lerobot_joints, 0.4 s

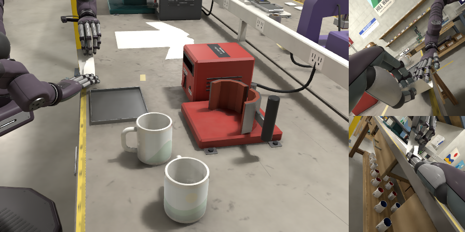R joints 6 61 56 124 -37 4 -41, 344 265 825, -8 45 -89, -24 86 45, 28, tips 61 118 83, 27 152 118, 4 171 116, -18 162 111, -41 136 96. L joints -21 -56 -62 121 12 70 -92, 245 430 951, 45 -43 -78, -56 54 -62, 0, tips 15 -32 139, 21 -46 140, 4 -47 140, -12 -42 136, -27 -45 121. Torso joints 423. Camera 1119 -381 1366, -45 74 -50, 84 54 3
{"right_j1.pos": 6.2, "right_j2.pos": 60.7, "right_j3.pos": 56.0, "right_j4.pos": 123.7, "right_j5.pos": -36.7, "right_j6.pos": 3.6, "right_j7.pos": -40.8, "right_grip.pos": 25, "right_thumb_x.pos": 61.2, "right_thumb_y.pos": 118.1, "right_thumb_z.pos": 82.9, "right_index_x.pos": 27.0, "right_index_y.pos": 151.7, "right_index_z.pos": 117.6, "right_middle_x.pos": 4.3, "right_middle_y.pos": 170.8, "right_middle_z.pos": 115.9, "right_ring_x.pos": -18.2, "right_ring_y.pos": 161.6, "right_ring_z.pos": 110.7, "right_little_x.pos": -41.2, "right_little_y.pos": 135.8, "right_little_z.pos": 95.7, "left_j1.pos": -21.4, "left_j2.pos": -56.2, "left_j3.pos": -62.2, "left_j4.pos": 121.3, "left_j5.pos": 11.9, "left_j6.pos": 69.8, "left_j7.pos": -92.3, "left_grip.pos": 0, "left_thumb_x.pos": 15.2, "left_thumb_y.pos": -32.0, "left_thumb_z.pos": 139.1, "left_index_x.pos": 20.7, "left_index_y.pos": -46.1, "left_index_z.pos": 140.1, "left_middle_x.pos": 3.6, "left_middle_y.pos": -47.0, "left_middle_z.pos": 140.3, "left_ring_x.pos": -12.5, "left_ring_y.pos": -42.2, "left_ring_z.pos": 135.7, "left_little_x.pos": -27.3, "left_little_y.pos": -45.3, "left_little_z.pos": 120.6, "t1.pos": 423.3}

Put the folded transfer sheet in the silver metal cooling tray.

{"right_j1.pos": 10.7, "right_j2.pos": 58.2, "right_j3.pos": 60.7, "right_j4.pos": 125.0, "right_j5.pos": -36.0, "right_j6.pos": 8.0, "right_j7.pos": -40.2, "right_grip.pos": 27, "right_thumb_x.pos": 61.2, "right_thumb_y.pos": 118.1, "right_thumb_z.pos": 83.0, "right_index_x.pos": 26.9, "right_index_y.pos": 156.8, "right_index_z.pos": 112.2, "right_middle_x.pos": 4.3, "right_middle_y.pos": 171.3, "right_middle_z.pos": 115.5, "right_ring_x.pos": -18.1, "right_ring_y.pos": 161.4, "right_ring_z.pos": 110.9, "right_little_x.pos": -41.2, "right_little_y.pos": 135.7, "right_little_z.pos": 95.9, "left_j1.pos": -21.2, "left_j2.pos": -54.0, "left_j3.pos": -58.5, "left_j4.pos": 119.1, "left_j5.pos": 14.6, "left_j6.pos": 70.6, "left_j7.pos": -89.9, "left_grip.pos": 0, "left_thumb_x.pos": 16.2, "left_thumb_y.pos": -43.0, "left_thumb_z.pos": 136.1, "left_index_x.pos": 19.7, "left_index_y.pos": -40.2, "left_index_z.pos": 138.1, "left_middle_x.pos": 4.7, "left_middle_y.pos": -42.5, "left_middle_z.pos": 139.0, "left_ring_x.pos": -12.5, "left_ring_y.pos": -42.1, "left_ring_z.pos": 135.7, "left_little_x.pos": -27.3, "left_little_y.pos": -46.0, "left_little_z.pos": 120.6, "t1.pos": 423.5}
